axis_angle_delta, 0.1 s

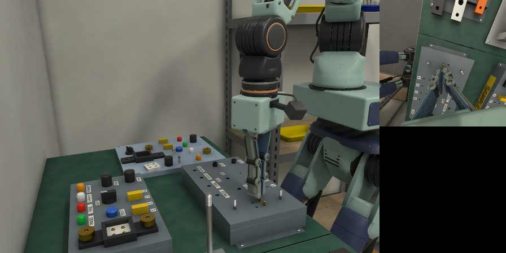R 414 216 61, 0 0 -100, 87 50 0, 3. Base. Camera 713 704 348, -31 -91 -28, -94 33 -3

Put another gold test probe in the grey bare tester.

position: 0.0 0.0 -0.2; gripper: 0.0
base: 0.0 0.0 0.0
